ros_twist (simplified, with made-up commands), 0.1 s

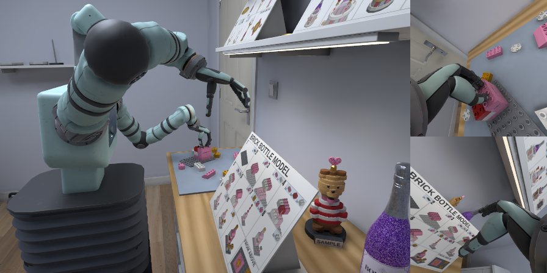R 412 -266 383, 16 -27 -95, 93 -27 24, 81, tips 13 -10 103, 18 89 104, 3 89 105. L 471 317 88, 1 0 -100, -90 -44 -1, 18, tips 12 -24 104, 18 -55 105, 3 -54 105. Base. Camera 228 -883 504, 19 94 -29, 98 -20 -2

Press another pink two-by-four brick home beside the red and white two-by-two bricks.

right_twist: {linear: {x: -0.001, y: -0.004, z: 0.000}, angular: {x: 0.00, y: 0.00, z: 0.00}}
right_gripper: {position: 0.081}
right_thumb: {thumb_x: 0.000, thumb_y: 0.000, thumb_z: 0.000}
right_index: {index_x: 0.000, index_y: 0.000, index_z: 0.000}
right_middle: {middle_x: 0.000, middle_y: 0.000, middle_z: 0.000}
left_twist: {linear: {x: -0.005, y: -0.004, z: -0.030}, angular: {x: 0.00, y: 0.00, z: 0.00}}
left_gripper: {position: 0.020}
left_thumb: {thumb_x: 0.000, thumb_y: 0.000, thumb_z: 0.000}
left_index: {index_x: 0.000, index_y: 0.000, index_z: 0.000}
left_middle: {middle_x: 0.000, middle_y: 0.000, middle_z: 0.000}
cmd_vel: {linear: {x: 0.000, y: 0.000}, angular: {z: 0.00}}
